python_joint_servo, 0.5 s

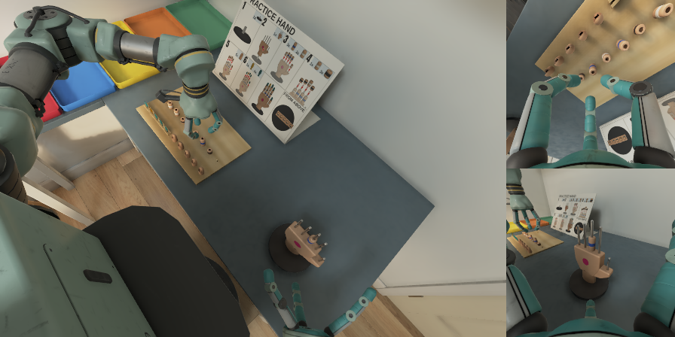R joints -26 42 -11 140 49 -12 108, 357 -145 164, 76 64 0, 56 -66 -50, 142, tips 0 -109 127, 96 55 129, -96 55 129. L joints 66 63 -71 116 -137 112 93, 417 330 104, 0 -1 -100, 20 98 -1, 36, tips 0 26 147, 22 -13 146, -22 -13 147. Torso joints 360. Base. Camera 199 -54 690, 38 29 -88, 75 -65 11
right.servo_j([-0.459, 0.726, -0.184, 2.452, 0.857, -0.205, 1.880])
right.gripper.move(0.142)
right.move_thumb(0.000, -0.109, 0.127)
right.move_index(0.096, 0.055, 0.129)
right.move_middle(-0.096, 0.055, 0.129)
left.servo_j([1.156, 1.101, -1.245, 2.030, -2.392, 1.960, 1.619])
left.gripper.move(0.036)
left.move_thumb(0.000, 0.026, 0.147)
left.move_index(0.022, -0.013, 0.146)
left.move_middle(-0.022, -0.013, 0.147)
torso.move(0.360)
base.move(0.000, 0.000, 0.000)

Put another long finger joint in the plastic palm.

right.move_index(0.095, 0.055, 0.129)
right.move_middle(-0.095, 0.055, 0.129)
left.servo_j([1.060, 1.097, -1.251, 1.987, -2.421, 1.853, 1.636])
left.move_index(0.023, -0.013, 0.147)
